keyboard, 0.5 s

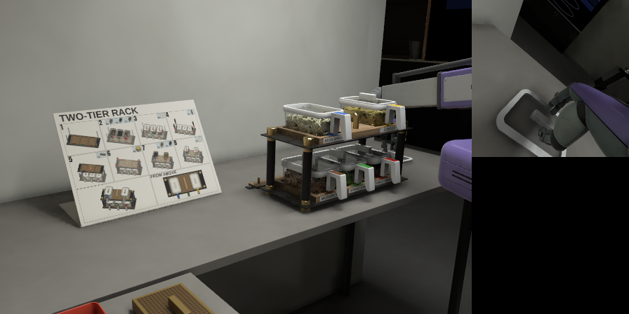R 589 434 1685, 1 100 0, 83 -1 56, 32, tips 15 24 122, 23 71 123, 7 71 123, -8 31 78, -18 32 70. Base. Camera 1274, 0 27 96, 100 0 0

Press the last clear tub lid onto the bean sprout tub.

> f10 x20 thumb 0 8 0 index 1 -11 0 middle 0 -10 0
